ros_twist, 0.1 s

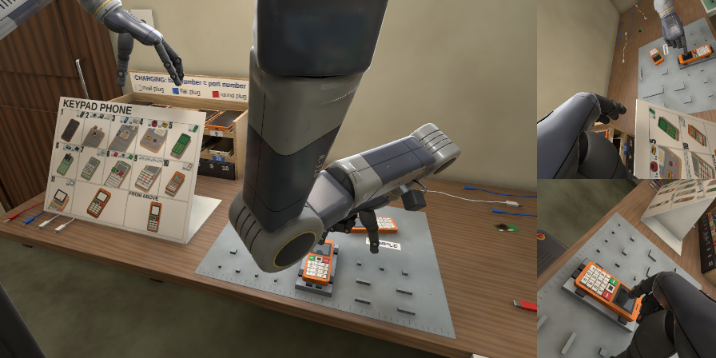R 357 -260 878, 0 -5 -100, -1 100 -5, 61, tips 15 -5 125, 15 99 126, 6 43 74, -10 40 66, -22 39 60. L 429 196 1153, 0 0 -100, -42 91 0, 96, tips 15 12 123, 21 -106 124, 4 -106 125, -13 -107 122, -28 -104 102. Base. Camera -141 -245 1294, 83 25 -49, 29 -96 1

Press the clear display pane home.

right_twist: {linear: {x: -0.008, y: 0.000, z: -0.041}, angular: {x: 0.00, y: 0.00, z: 0.00}}
right_gripper: {position: 0.061}
right_thumb: {thumb_x: 0.000, thumb_y: 0.000, thumb_z: 0.000}
right_index: {index_x: 0.000, index_y: 0.000, index_z: 0.000}
right_middle: {middle_x: 0.000, middle_y: 0.000, middle_z: 0.000}
right_ring: {ring_x: 0.000, ring_y: 0.000, ring_z: 0.000}
right_little: {little_x: 0.000, little_y: 0.000, little_z: 0.000}
left_twist: {linear: {x: 0.000, y: 0.000, z: 0.000}, angular: {x: 0.00, y: 0.00, z: 0.00}}
left_gripper: {position: 0.096}
left_thumb: {thumb_x: 0.000, thumb_y: 0.000, thumb_z: 0.000}
left_index: {index_x: 0.000, index_y: 0.000, index_z: 0.000}
left_middle: {middle_x: 0.000, middle_y: 0.000, middle_z: 0.000}
left_ring: {ring_x: 0.000, ring_y: 0.000, ring_z: 0.000}
left_little: {little_x: 0.000, little_y: 0.000, little_z: 0.000}
cmd_vel: {linear: {x: 0.000, y: 0.000}, angular: {z: 0.00}}
